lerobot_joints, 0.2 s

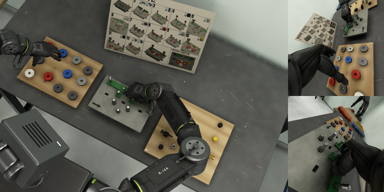R joints 77 35 -104 82 117 -43 -63, 510 -75 45, 1 2 -100, -3 100 2, 10, tips 14 24 90, 15 54 91, 5 38 53, -8 36 47, -18 35 43. L joints 72 81 -87 117 88 -42 -11, 449 281 144, 0 0 -100, -71 71 0, 81, tips 13 10 103, 18 -89 104, 3 -90 105, -11 -90 102, -24 -88 86. Torso joints 810. Base. Camera 34 -251 1396, 35 10 -93, 46 -89 8
{"right_j1.pos": 76.7, "right_j2.pos": 35.0, "right_j3.pos": -103.9, "right_j4.pos": 82.2, "right_j5.pos": 117.5, "right_j6.pos": -42.7, "right_j7.pos": -63.4, "right_grip.pos": 12, "right_thumb_x.pos": 14.1, "right_thumb_y.pos": 23.7, "right_thumb_z.pos": 90.4, "right_index_x.pos": 14.7, "right_index_y.pos": 54.0, "right_index_z.pos": 90.8, "right_middle_x.pos": 5.3, "right_middle_y.pos": 37.7, "right_middle_z.pos": 52.9, "right_ring_x.pos": -8.1, "right_ring_y.pos": 36.2, "right_ring_z.pos": 46.9, "right_little_x.pos": -18.2, "right_little_y.pos": 34.7, "right_little_z.pos": 42.7, "left_j1.pos": 72.5, "left_j2.pos": 80.8, "left_j3.pos": -87.0, "left_j4.pos": 117.5, "left_j5.pos": 87.6, "left_j6.pos": -42.1, "left_j7.pos": -11.1, "left_grip.pos": 100, "left_thumb_x.pos": 12.7, "left_thumb_y.pos": 10.4, "left_thumb_z.pos": 103.3, "left_index_x.pos": 17.7, "left_index_y.pos": -89.1, "left_index_z.pos": 104.2, "left_middle_x.pos": 3.3, "left_middle_y.pos": -89.6, "left_middle_z.pos": 105.2, "left_ring_x.pos": -10.5, "left_ring_y.pos": -90.1, "left_ring_z.pos": 102.1, "left_little_x.pos": -23.7, "left_little_y.pos": -88.0, "left_little_z.pos": 85.7, "t1.pos": 809.6, "forward.pos": 0.0, "left.pos": 0.0, "turn_left.pos": 0.0}

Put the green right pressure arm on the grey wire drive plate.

{"right_j1.pos": 76.6, "right_j2.pos": 35.3, "right_j3.pos": -104.0, "right_j4.pos": 82.7, "right_j5.pos": 117.2, "right_j6.pos": -42.4, "right_j7.pos": -63.2, "right_grip.pos": 0, "right_thumb_x.pos": 14.2, "right_thumb_y.pos": 34.9, "right_thumb_z.pos": 85.6, "right_index_x.pos": 16.6, "right_index_y.pos": 43.0, "right_index_z.pos": 85.3, "right_middle_x.pos": 5.4, "right_middle_y.pos": 37.7, "right_middle_z.pos": 52.9, "right_ring_x.pos": -8.2, "right_ring_y.pos": 36.4, "right_ring_z.pos": 46.6, "right_little_x.pos": -17.6, "right_little_y.pos": 33.9, "right_little_z.pos": 43.3, "left_j1.pos": 72.5, "left_j2.pos": 80.8, "left_j3.pos": -87.0, "left_j4.pos": 117.4, "left_j5.pos": 87.6, "left_j6.pos": -42.1, "left_j7.pos": -11.1, "left_grip.pos": 100, "left_thumb_x.pos": 12.7, "left_thumb_y.pos": 10.3, "left_thumb_z.pos": 103.3, "left_index_x.pos": 17.7, "left_index_y.pos": -89.0, "left_index_z.pos": 104.3, "left_middle_x.pos": 3.3, "left_middle_y.pos": -89.5, "left_middle_z.pos": 105.2, "left_ring_x.pos": -10.5, "left_ring_y.pos": -90.1, "left_ring_z.pos": 102.1, "left_little_x.pos": -23.7, "left_little_y.pos": -87.9, "left_little_z.pos": 85.7, "t1.pos": 809.5, "forward.pos": 0.2, "left.pos": 0.1, "turn_left.pos": 0.0}
